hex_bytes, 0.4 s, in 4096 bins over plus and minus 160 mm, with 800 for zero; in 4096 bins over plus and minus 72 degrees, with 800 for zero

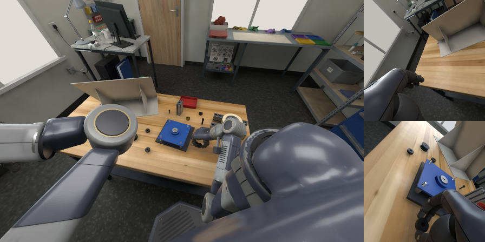R 93 592 331, 0 100 1, -89 0 46, 20, tips 13 27 124, 24 62 125, 6 63 124, -10 43 55, -22 42 50. L -454 318 164, 0 100 0, 50 0 -86, 96, tips 15 12 123, 21 -106 124, 4 -106 125, -13 -107 122, -28 -104 102. Base. Head -30 50. Camera 1438, 0 76 65, 100 0 0

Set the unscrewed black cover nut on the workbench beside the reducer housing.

8097E195880180BA1CF168008008008008008008008008008008008008008008007F3801803800800800000800800800800800800800800800800800800800800800800800800800800
